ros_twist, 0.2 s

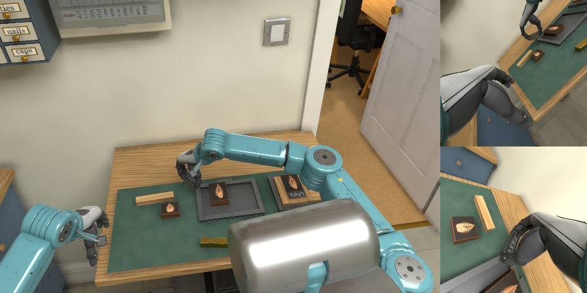R 684 -21 956, 0 0 -100, 95 30 0, 49, tips 15 13 125, 21 78 125, 4 78 125. L 520 280 1033, 0 0 -100, -90 43 0, 89, tips 15 5 125, 21 -99 126, 4 -99 125. Camera -67 227 1729, 70 -33 -63, -45 -89 -3

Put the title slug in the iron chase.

right_twist: {linear: {x: -0.070, y: -0.034, z: 0.003}, angular: {x: 0.01, y: 0.01, z: 0.48}}
right_gripper: {position: 0.034}
right_thumb: {thumb_x: 0.000, thumb_y: 0.000, thumb_z: 0.000}
right_index: {index_x: 0.000, index_y: 0.000, index_z: 0.000}
right_middle: {middle_x: 0.000, middle_y: 0.000, middle_z: 0.000}
left_twist: {linear: {x: -0.002, y: 0.001, z: 0.001}, angular: {x: 0.00, y: 0.00, z: 0.00}}
left_gripper: {position: 0.090}
left_thumb: {thumb_x: 0.000, thumb_y: 0.000, thumb_z: 0.000}
left_index: {index_x: 0.000, index_y: 0.000, index_z: 0.000}
left_middle: {middle_x: 0.000, middle_y: 0.000, middle_z: 0.000}
